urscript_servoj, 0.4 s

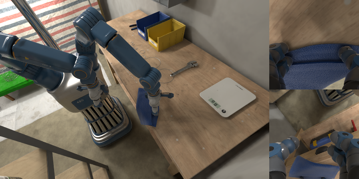R joints -32 44 13 99 -29 56 -85, 382 120 102, 0 0 -100, -84 54 0, 50, tips 0 -37 116, 15 36 117, -15 36 118. L joints -11 48 -43 86 10 45 117, 529 361 25, 4 10 -99, 80 -60 -3, 84, tips 0 54 116, 15 -53 117, -15 -52 118. Torso joints 161. Camera 825 170 642, -58 18 -80, 47 87 -14
servoj([-0.5648, 0.7679, 0.2241, 1.7258, -0.5062, 0.9777, -1.4758]) # right
rq_move(143) # right
set_thumb([0.000, -0.037, 0.116]) # right
set_index([0.015, 0.036, 0.117]) # right
set_middle([-0.015, 0.036, 0.118]) # right
servoj([-0.1845, 0.8291, -0.7560, 1.4988, 0.1731, 0.7775, 2.0474]) # left
rq_move(69) # left
set_thumb([0.000, 0.054, 0.116]) # left
set_index([0.015, -0.053, 0.117]) # left
set_middle([-0.015, -0.052, 0.118]) # left
set_torso([0.161])

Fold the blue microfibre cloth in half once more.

rq_move(142) # right
set_middle([-0.015, 0.037, 0.118]) # right
servoj([-0.2865, 0.8651, -0.8466, 1.5474, 0.2371, 0.7944, 2.3162]) # left
rq_move(68) # left
set_thumb([0.000, 0.055, 0.116]) # left
set_middle([-0.016, -0.052, 0.118]) # left
